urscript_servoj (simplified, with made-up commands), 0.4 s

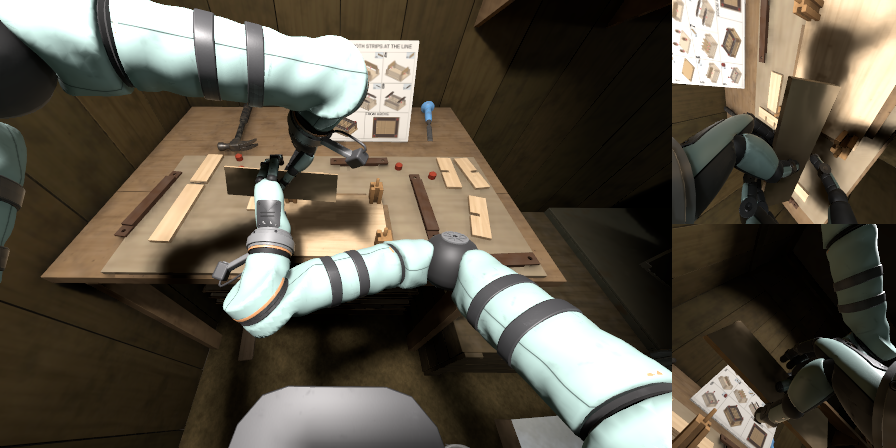R joints 75 7 -73 108 13 -139 129, 467 107 190, 91 0 -42, 42 -1 91, 66, tips 13 0 104, 20 79 105, 6 78 105. L joints 123 39 -96 94 137 -123 99, 476 100 184, -34 59 -73, -91 -1 42, 4, tips 13 -29 104, 19 -45 106, 5 -46 105. Torso joints 225. Base. Head 1 42. Camera 153 1 464, 63 1 -77, 1 -100 0
right: servoj([1.3050, 0.1200, -1.2806, 1.8861, 0.2214, -2.4321, 2.2441])
right: rq_move(46)
right: set_thumb([0.013, 0.000, 0.104])
right: set_index([0.020, 0.079, 0.105])
right: set_middle([0.006, 0.078, 0.105])
left: servoj([2.1440, 0.6800, -1.6723, 1.6429, 2.3867, -2.1514, 1.7241])
left: rq_move(243)
left: set_thumb([0.013, -0.029, 0.104])
left: set_index([0.019, -0.045, 0.106])
left: set_middle([0.005, -0.046, 0.105])
set_torso([0.225])
set_base([0.000, 0.000, 0.0000])
set_head([0.0093, 0.7331])

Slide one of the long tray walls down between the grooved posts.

right: servoj([1.2380, 0.1363, -1.2486, 2.0650, 0.2310, -2.5607, 2.1897])
right: rq_move(45)
right: set_index([0.020, 0.078, 0.105])
left: servoj([2.1421, 0.6777, -1.6725, 1.6406, 2.3856, -2.1510, 1.7236])
left: rq_move(255)
left: set_thumb([0.015, -0.046, 0.098])
left: set_index([0.017, -0.033, 0.102])
left: set_middle([0.005, -0.038, 0.101])
set_base([0.000, 0.000, 0.0001])
set_head([0.0106, 0.7327])
